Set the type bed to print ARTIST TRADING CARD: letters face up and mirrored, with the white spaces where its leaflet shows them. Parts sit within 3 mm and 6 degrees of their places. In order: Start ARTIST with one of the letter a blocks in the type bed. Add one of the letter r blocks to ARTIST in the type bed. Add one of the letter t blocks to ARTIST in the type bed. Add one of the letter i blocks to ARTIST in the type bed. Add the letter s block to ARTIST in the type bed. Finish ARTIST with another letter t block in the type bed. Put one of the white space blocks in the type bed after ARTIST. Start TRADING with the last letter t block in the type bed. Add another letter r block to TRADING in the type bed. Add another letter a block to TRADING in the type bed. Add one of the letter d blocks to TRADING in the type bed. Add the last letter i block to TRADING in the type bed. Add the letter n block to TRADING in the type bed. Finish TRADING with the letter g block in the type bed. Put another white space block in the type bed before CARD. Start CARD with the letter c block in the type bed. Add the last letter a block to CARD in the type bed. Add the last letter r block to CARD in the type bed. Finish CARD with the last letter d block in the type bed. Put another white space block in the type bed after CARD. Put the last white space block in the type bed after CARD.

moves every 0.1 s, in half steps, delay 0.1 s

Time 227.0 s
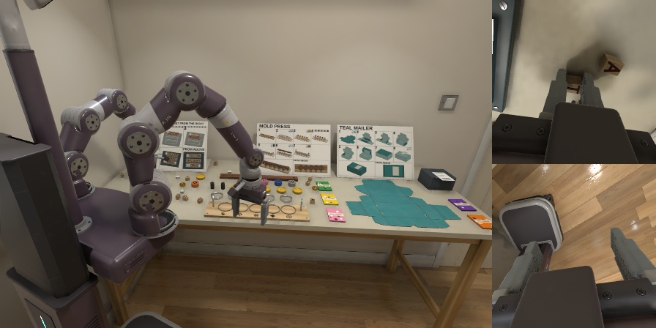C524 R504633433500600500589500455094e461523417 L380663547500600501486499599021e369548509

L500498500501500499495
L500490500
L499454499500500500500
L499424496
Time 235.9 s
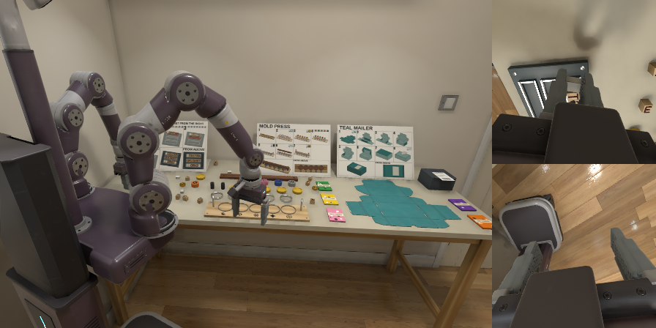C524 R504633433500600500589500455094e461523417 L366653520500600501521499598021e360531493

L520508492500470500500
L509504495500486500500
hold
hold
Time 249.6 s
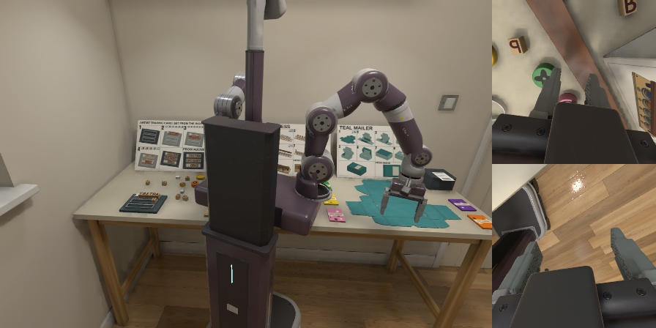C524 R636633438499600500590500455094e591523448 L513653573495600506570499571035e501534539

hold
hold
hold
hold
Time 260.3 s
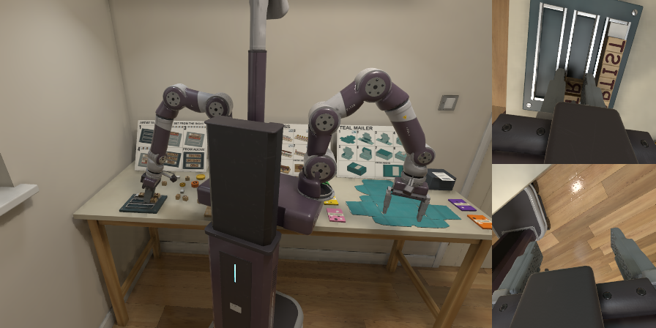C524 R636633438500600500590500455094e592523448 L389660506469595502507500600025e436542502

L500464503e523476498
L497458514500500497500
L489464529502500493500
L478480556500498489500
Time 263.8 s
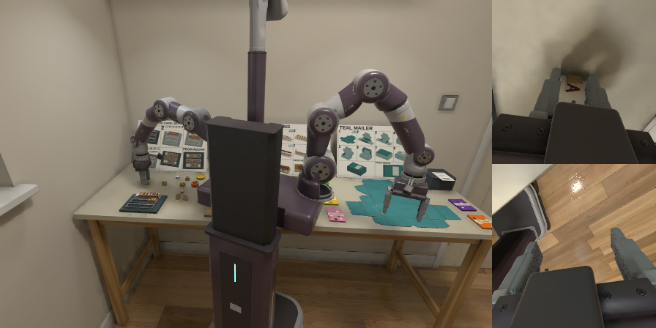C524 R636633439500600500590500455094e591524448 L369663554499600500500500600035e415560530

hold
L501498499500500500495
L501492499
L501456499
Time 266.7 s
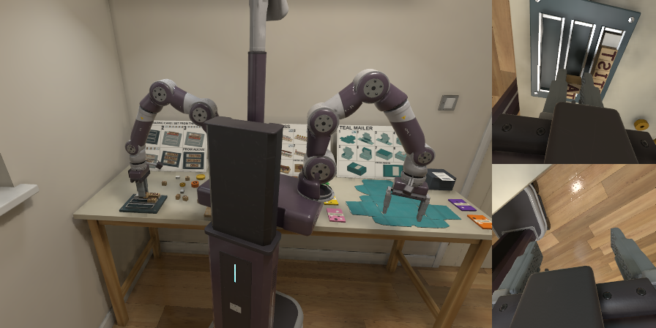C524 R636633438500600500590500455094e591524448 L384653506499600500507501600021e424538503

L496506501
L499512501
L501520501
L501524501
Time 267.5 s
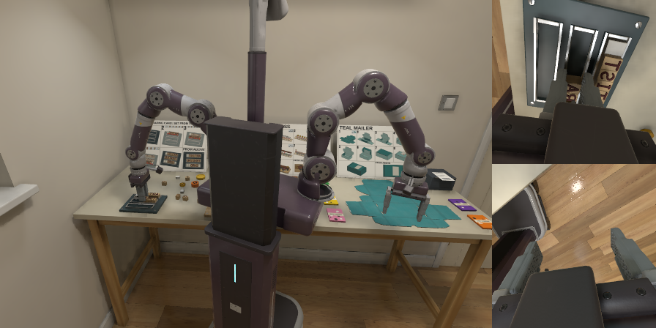C524 R636633438500600500590500455094e591524448 L384660507499600500507500600021e420543503

L508500500
L506500500
hold
L503498500
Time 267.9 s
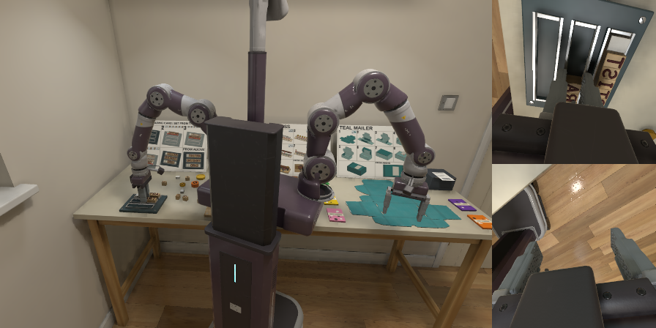C524 R636633438500600500590500455094e591524448 L385660507499600500507500600021e420543503

hold
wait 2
L500498500500500500514
L500498500500500500504
L501488501
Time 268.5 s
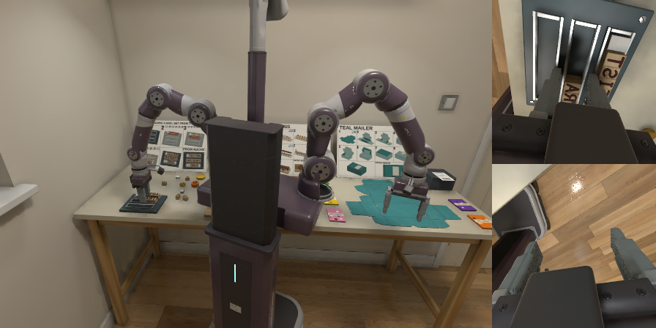C524 R636633438500600500590500455094e591524448 L385660506499600500507500600035e420542503

L501470501
L507462502500508500500
L517470503500520500500
L531480510500538500500
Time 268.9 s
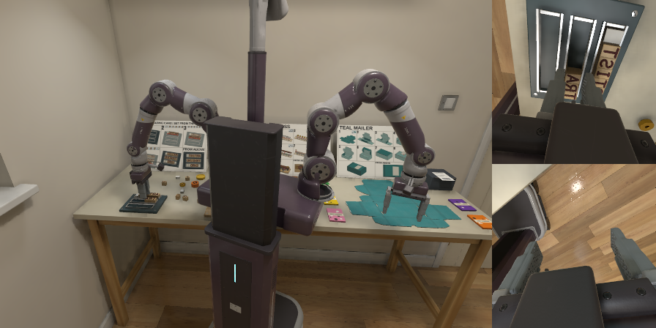C524 R636633438500600500590500455094e591524448 L387654507499600500514500599025e425538503

L549492514500560500500
L564498519500580500507
L574500521499592499500
L580498521499596499500
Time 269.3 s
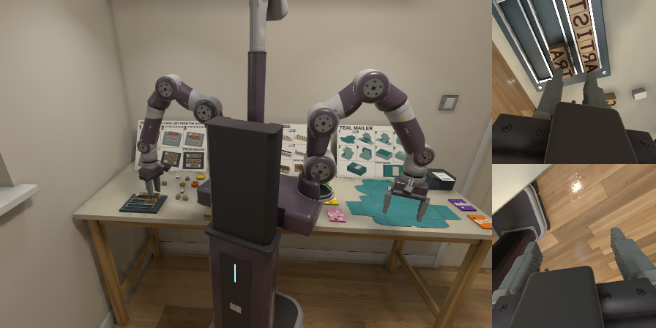C524 R636633438500600500590500455094e591524448 L400653511499600500566501575032e431533505

L580498521500598500500
L580500521501600499500
L578500522500598497500
L574506521499592499500
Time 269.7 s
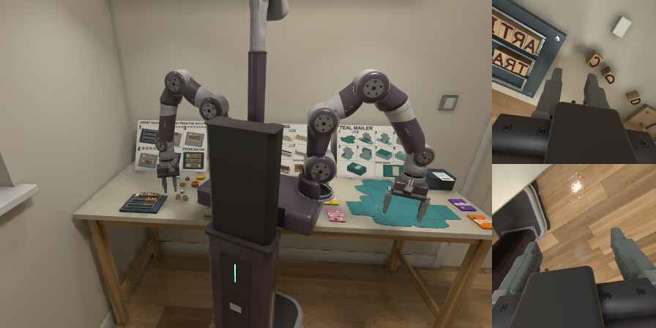C524 R637633438500600500590500455094e591524448 L417653515499600500600501510032e439529509

L566518518500584500500
L552520514501566499500
L534514510500540497500
L517508506500520500500
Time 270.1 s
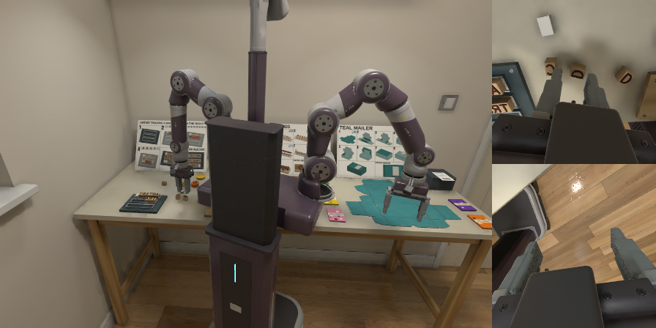C524 R637633438500600500590500455094e591524448 L429656518499600500592501461032e441531513

L506502503500508500500
hold
hold
hold
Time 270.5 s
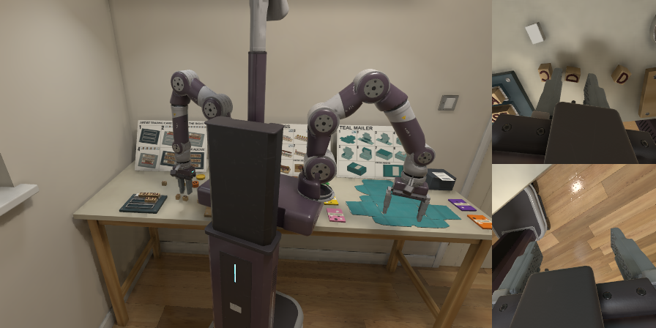C524 R637633438500600500590500455094e591524448 L430657519499600500590501457032e442531513

hold
hold
L499500501
hold
L501500501
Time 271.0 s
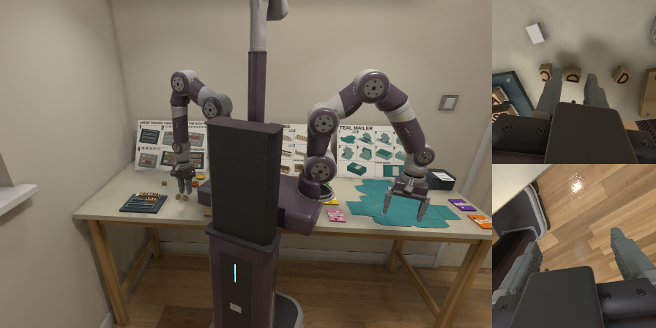C524 R637633438500600500590500455094e591524448 L430657519500600500591501458032e441531514

L501500501
hold
L500502500
L501514499
Re500498500 L501526499e490524504
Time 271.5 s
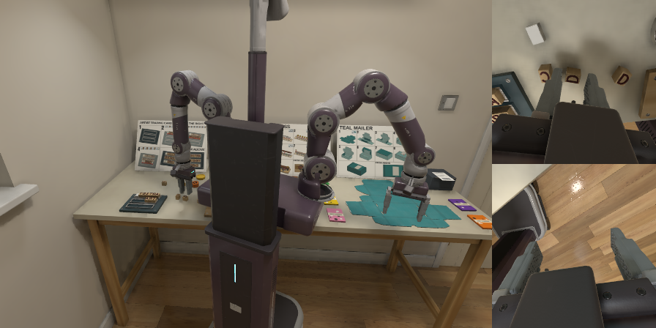C524 R637633438500600500590500455094e591524448 L430658519500600500591501458032e440532514

Re500496500 L500526500e494524503
L500518500
L500510500
L500506500
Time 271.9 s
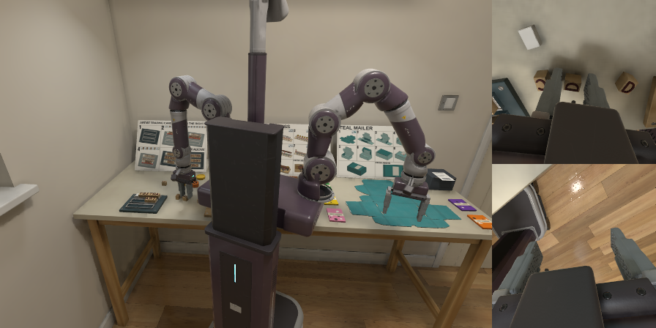C524 R637633438500600500590500455094e591524448 L430663519500600500591500458032e439536515

hold
hold
L501500501500502500486
hold
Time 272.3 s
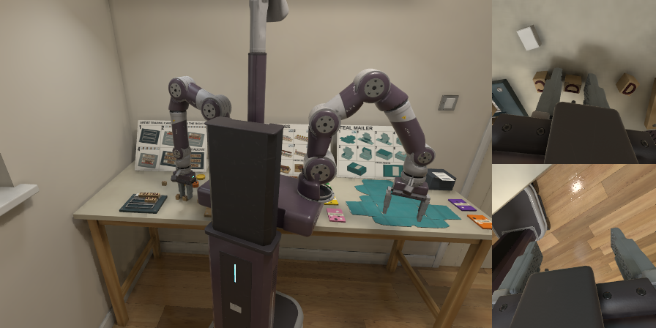C524 R637633438500600500590500455094e591524448 L430663519500600500590500457021e438537515

L500498500500500500495
hold
L500492500
Re500502500 L500458500e506460497
L500426500
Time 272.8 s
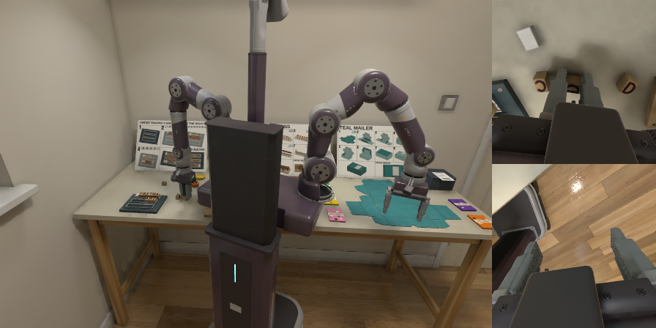C524 R636633438500600500590500455094e591524448 L430661519500600500590500457021e439533514

L500444500
hold
hold
L499500501
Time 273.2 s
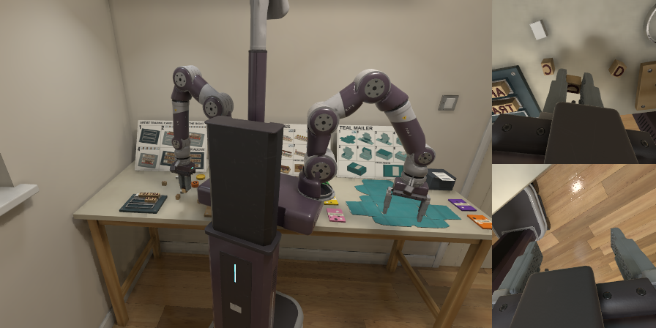C524 R637633438500600500590500455094e591524448 L430652518499600500590501457021e444527512

L499498501500498500500
L490490498500488500500
L479482495500476500500
L458486490500452500500
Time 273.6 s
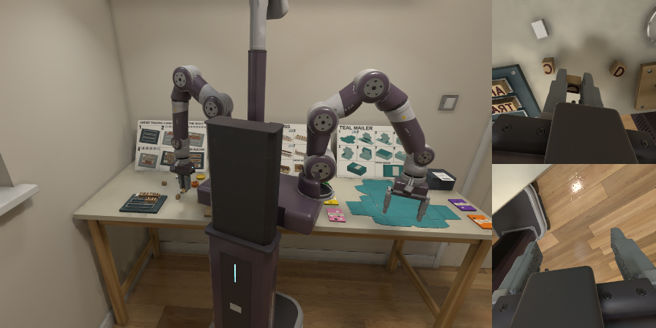C524 R637633438500600500590500455094e591524448 L428651518500600500593501463021e445526511

L438496487499430501500
L424500483499416501500
L416500480499406501500
L412500479499402501500
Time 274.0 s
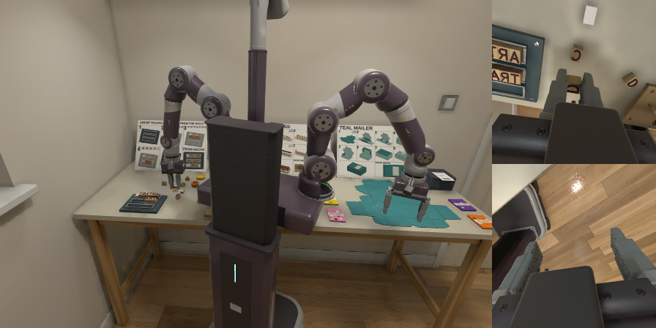C524 R636633438500600500590500455094e591524448 L414650515500600500598500518021e438528507

L413500480499402501500
L414498482499402501500
L414500482500402503500
L420508482500410503500
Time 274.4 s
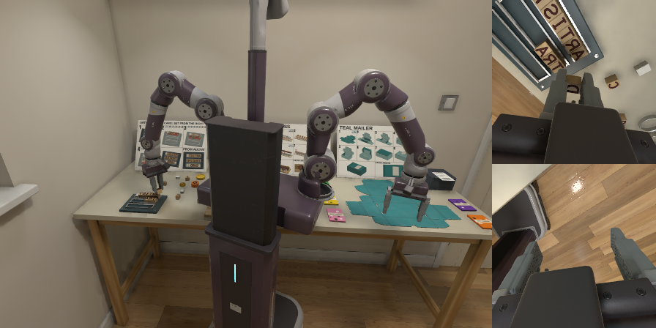C524 R636633438500600500590500455094e591524448 L395650510500600500559500581021e429533504

L431518485499422501500
L449518490499444501500
L470512495500466503500
L487504498500484503500
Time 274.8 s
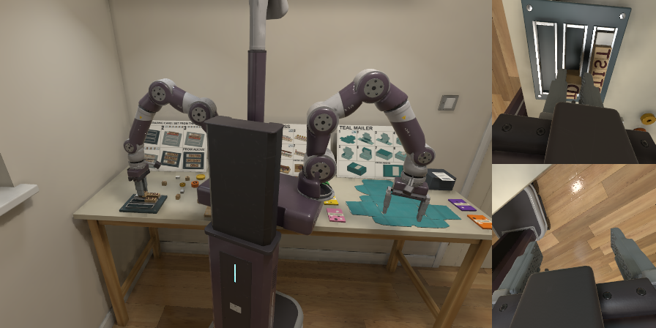C524 R636633438500600500590500455094e591524448 L381653507500600499511501599021e422539503

hold
hold
L503500500500500500500
L501502501
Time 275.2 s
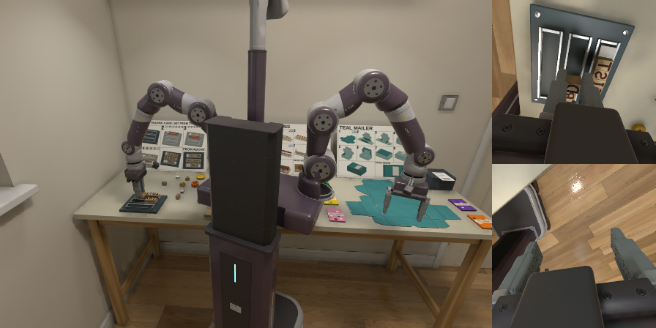C524 R636633438500600500590500455094e591524448 L380653507499600499507501600021e421540503

L501512501
L503522500
L503526500
L501522501
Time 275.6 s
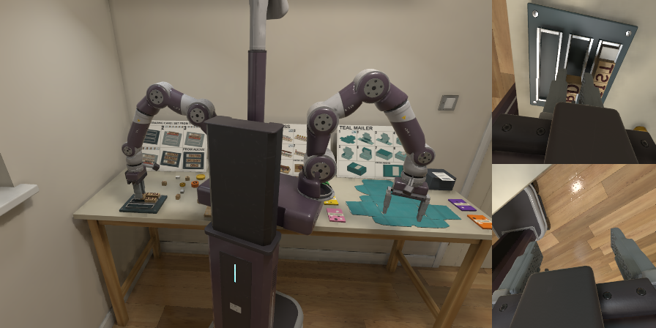C524 R636633438500600500590500455094e591524448 L380657507499600499507501600021e419542503

L504516502
L507508502
hold
hold
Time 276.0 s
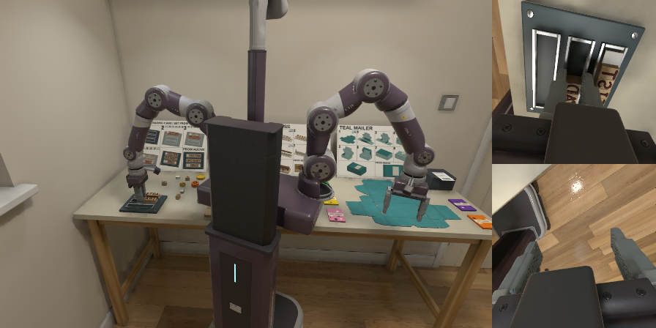C524 R636633438500600500590500455094e591524448 L381660507499600499507501600021e418544503

L503498500
hold
hold
hold
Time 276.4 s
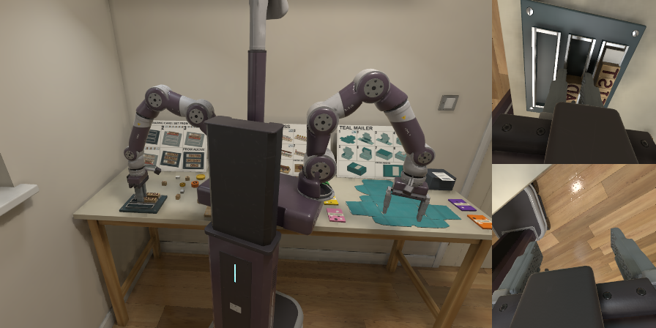C524 R636633438500600500590500455094e591524448 L381660507499600499507501600021e419544503

L500500500500500500515
L500500500500500500504
L501490501
L503470500
L505462506500504500500
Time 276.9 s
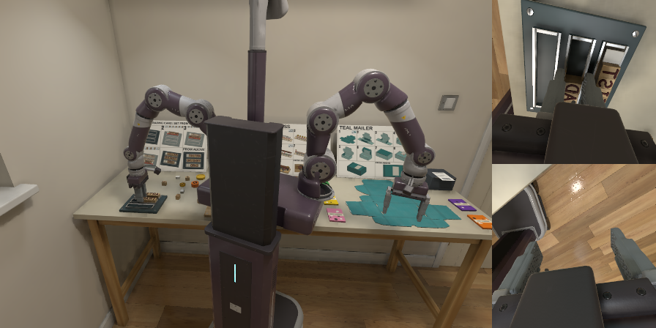C524 R636633438500600500590500455094e591524448 L381659507499600500507501600025e420542503

L513468520500512500500
L525480542500524500500
L540492569500542500500
L555498591501554499510
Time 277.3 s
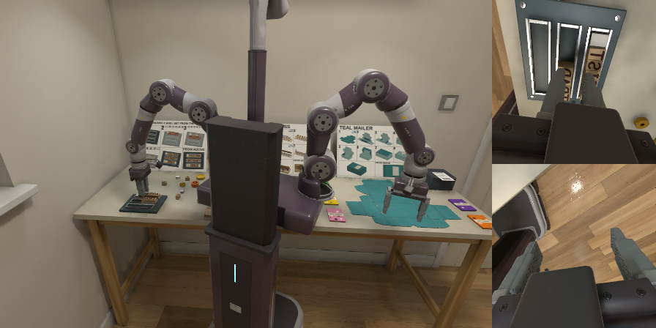C524 R636633438500600500590500455094e591524448 L385653513499600500521501598025e425537508

L564498604501562499500
L570498610500566500500
L570500613500570500500
L568500614501570499500
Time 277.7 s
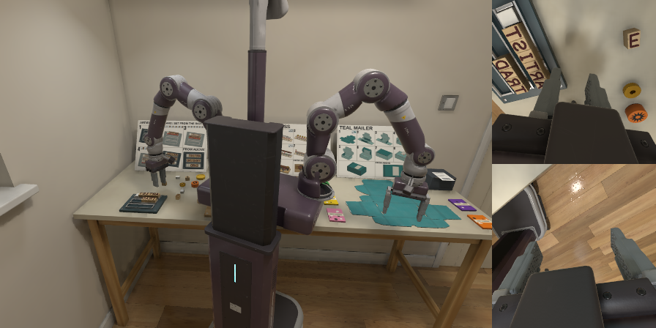C524 R636633438500600500590500455094e591524448 L399653537498600499564502577035e433536523

L570500613501568499500
L567504607501566499500
L560512597503558497500
L548518578503548497500
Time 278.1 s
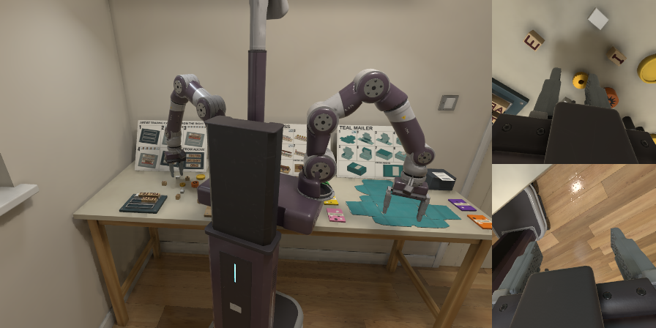C524 R637633439500600500590500455094e591524448 L414654560498600499593502536035e442538536

L531516553501532499500
L516512529501516499500
L507506510501506499500
hold
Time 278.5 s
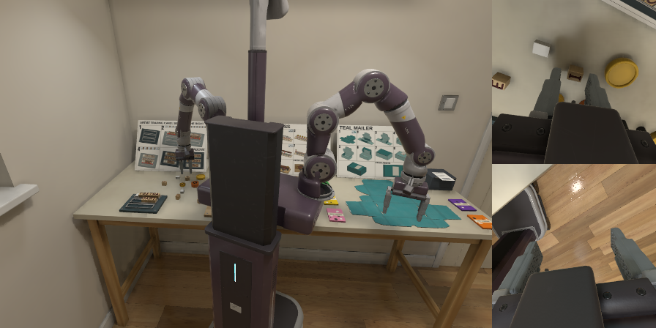C524 R637633439500600500590500455094e591524448 L420657570499600499599501516035e444541542

hold
hold
hold
L501512499500508500500
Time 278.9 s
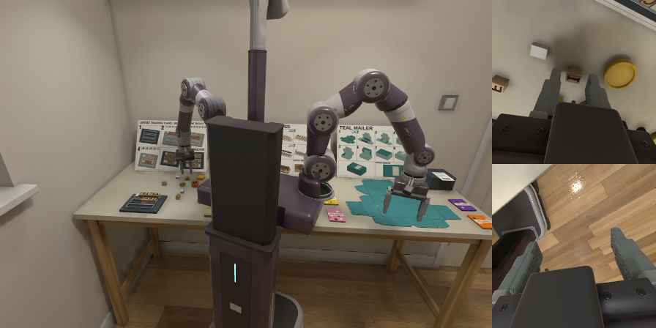C524 R637633439500600500590500455094e591524448 L420657570499600500599501516035e443541542

L504526499500516500500
L503528500500512500500
L501520499
L501510499
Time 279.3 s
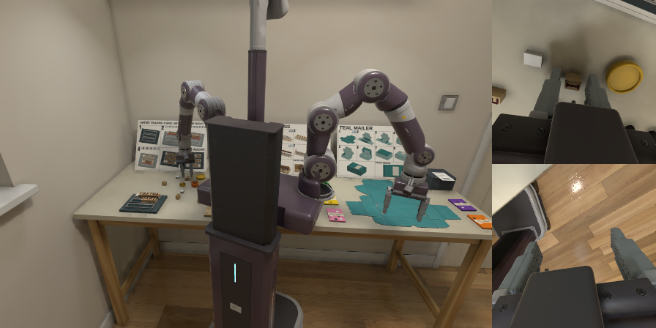C524 R636633439500600500590500455094e591524448 L420662570499600500600501508035e442544544

L500504500
L500502500
hold
hold
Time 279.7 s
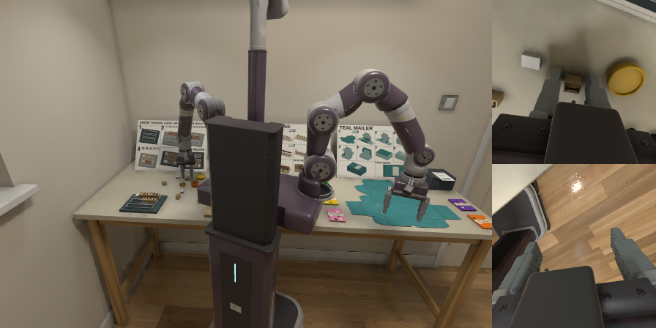C524 R637633439500600500590500455094e591524448 L420663570499600500600501508035e442545544

L500498500500500500483
hold
hold
L501498499501500501495
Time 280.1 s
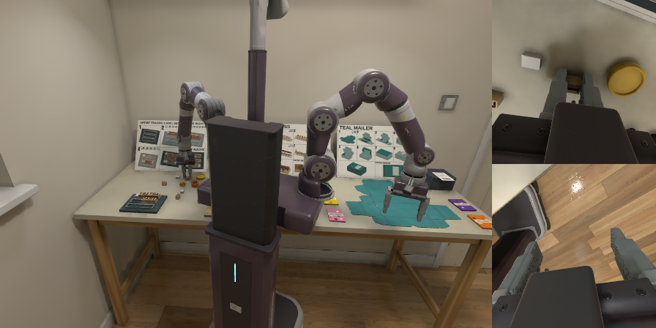C524 R637633439500600500590500455094e591524448 L420663570499600500600501508021e442545544

L501492499
L499456499
L500424497
L501440499
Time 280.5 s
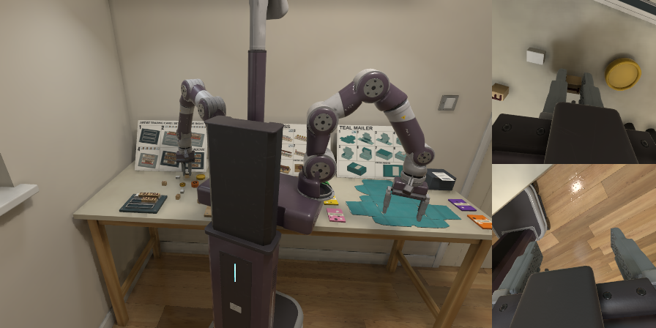C524 R636633439500600500590500455094e591524448 L420655570498600501600502508021e445539540

hold
L500498500499500499500
hold
L497498497500498500500
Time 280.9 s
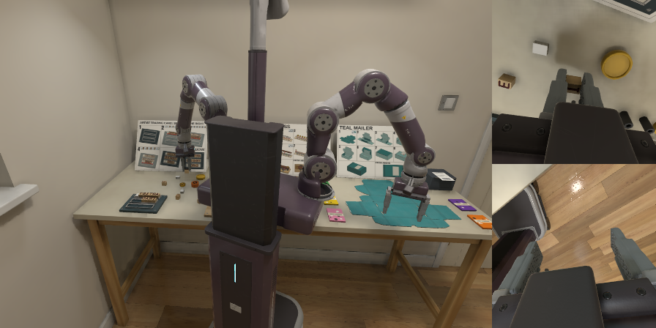C524 R636633439500600500590500455094e591524448 L420652570499600500600501508021e445537539

L492488486500490500500
L480482470500480500500
L459486442500464500500
L442496417500448500500
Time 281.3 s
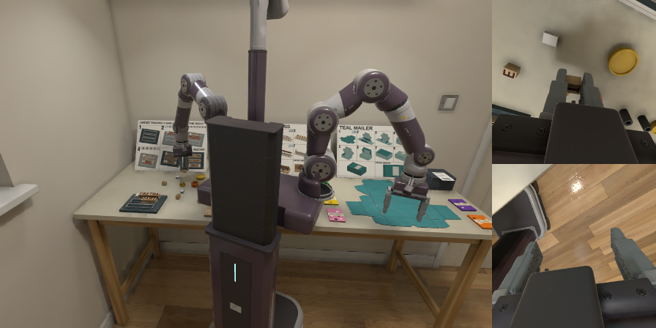C524 R637633439500600500590500455094e591524448 L415650563499600500597501525021e443535534

L431500403500438500500
L426500391497430500500
L425498387497428500500
L422498387499428501500
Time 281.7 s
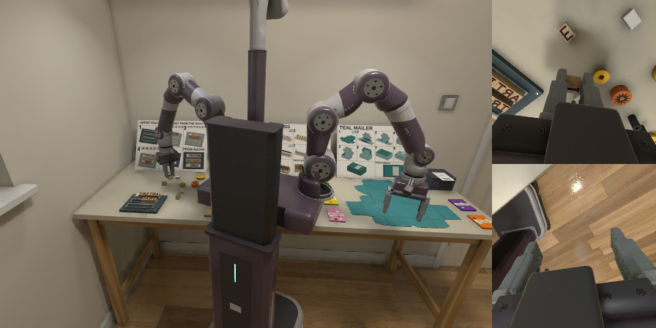C524 R636633438500600500590500455094e591524448 L399650540500600501573499569021e433534521

L422500387497428503500
L424500390497428503500
L430508399497434500500
L442516415497444500500
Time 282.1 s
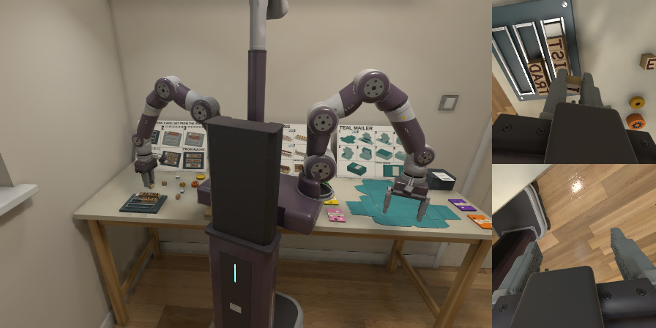C524 R636633438500600500590500455094e591524448 L383650516500600501528499596021e424538508

L458516441497460503500
L476512465497478503500
L491506484499490501500
hold
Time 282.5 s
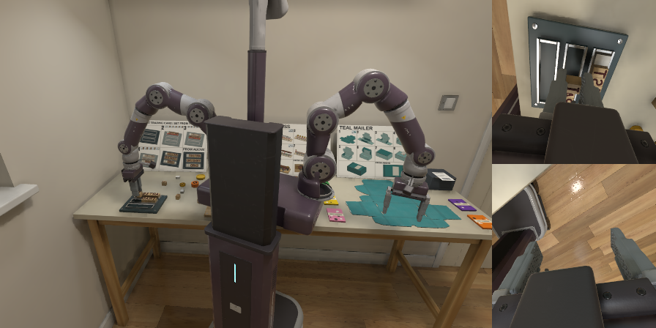C524 R636633438500600500590500455094e591524448 L376653507499600500507500600021e420541503

L501500501
hold
L501502501
L501512501
L501524501
